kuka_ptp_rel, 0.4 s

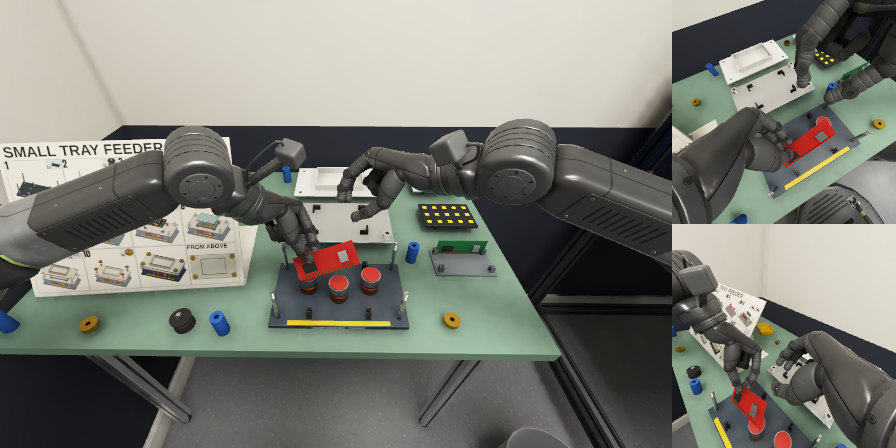R joints 96 48 -76 114 81 -41 50, 490 -19 221, -2 59 -81, 84 44 30, 24, tips 15 27 124, 24 66 125, 6 66 125, -10 40 66, -21 39 59. L joints 92 42 -72 114 81 -75 74, 457 54 141, -29 -39 -87, -96 15 25, 0, tips 16 -41 124, 24 -54 125, 5 -54 125, -10 -43 56, -22 -42 51. Torso joints 217. Base. Head 1 35. Camera 141 2 491, 75 1 -66, 1 -100 0

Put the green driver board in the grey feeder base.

R: PTP_REL {A1 1.01, A2 6.30, A3 -3.74, A4 0.07, A5 -5.20, A6 -4.64, A7 0.34}
R: GRIP(15.0)
R: SET_thumb({thumb_x 0.1, thumb_y 1.2, thumb_z 0.0})
R: SET_index({index_x 0.0, index_y -1.2, index_z 0.0})
R: SET_middle({middle_x 0.0, middle_y -1.2, middle_z 0.0})
R: SET_ring({ring_x -1.2, ring_y 0.2, ring_z -0.4})
R: SET_little({little_x -0.2, little_y 0.1, little_z 0.9})
L: PTP_REL {A1 3.17, A2 -11.56, A3 -13.19, A4 16.52, A5 -31.57, A6 -18.23, A7 20.25}
